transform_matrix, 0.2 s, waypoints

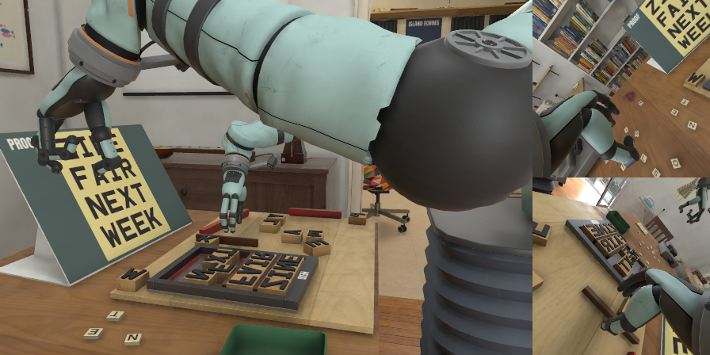R 572 -84 62, 0 0 -100, -6 100 0, 51, tips 12 7 104, 18 71 105, 3 71 105. L 571 373 241, 0 0 -100, -100 0 0, 27, tips 13 -12 90, 13 -67 92, 5 -37 62. Base. Camera 261 720 313, 28 -94 -17, -96 -29 0
right matrix: -0.998 -0.064 -0.004 0.572 -0.064 0.998 0.005 -0.084 0.004 0.005 -1.000 0.062; gripper: 0.051; thumb: 0.012 0.007 0.104; index: 0.018 0.071 0.105; middle: 0.003 0.071 0.105
left matrix: 0.000 -1.000 0.000 0.571 -1.000 0.000 0.002 0.373 -0.002 0.000 -1.000 0.241; gripper: 0.027; thumb: 0.013 -0.012 0.090; index: 0.013 -0.067 0.092; middle: 0.005 -0.037 0.062
base: 0.000 0.000 0.000

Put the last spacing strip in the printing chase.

right matrix: -0.998 -0.061 -0.004 0.573 -0.061 0.998 0.002 -0.084 0.004 0.002 -1.000 0.058; gripper: 0.052
left matrix: 0.000 -1.000 0.000 0.571 -1.000 0.000 0.001 0.373 -0.001 0.000 -1.000 0.241; gripper: 0.028; index: 0.013 -0.067 0.091
